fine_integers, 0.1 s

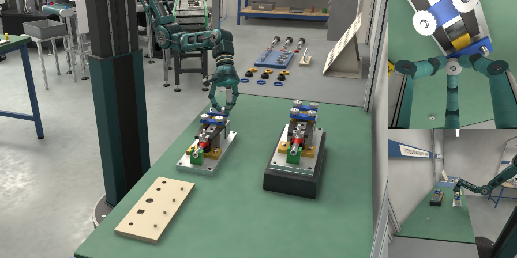R 583 -33 131, 0 1 -100, -83 56 1, 21, tips 0 -18 151, 17 10 152, -16 9 152. Base. Camera 1481 -1061 699, -65 63 -43, 70 71 -2
58321,-3314,13076,-14808,27693,157,2084,0,-1793,15137,1683,972,15156,-1628,940,15172,0,0,0

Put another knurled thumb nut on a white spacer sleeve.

58480,-3598,13268,-8055,30304,18,566,0,7,14237,-617,-328,13756,772,-560,13672,1,0,-5
